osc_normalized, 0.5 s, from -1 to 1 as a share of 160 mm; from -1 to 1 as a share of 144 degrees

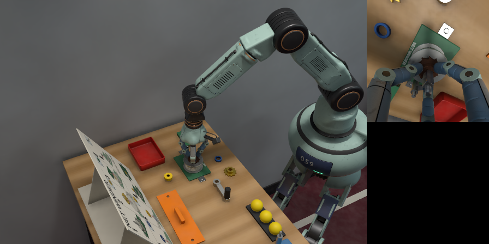R 385 -311 62, 0 1 -100, 92 -38 0, 20, tips 0 -18 146, 16 10 146, -15 9 146. Base. Camera 1207 342 1118, -58 -49 -65, -65 76 0

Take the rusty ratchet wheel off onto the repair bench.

[0.000, 0.000, 0.164, 0.000, 0.000, 0.000, 0.92, 0.000, 0.000, 0.000, 0.000, 0.000, 0.000, 0.000, 0.000, 0.000, 0.000, 0.000, 0.000]
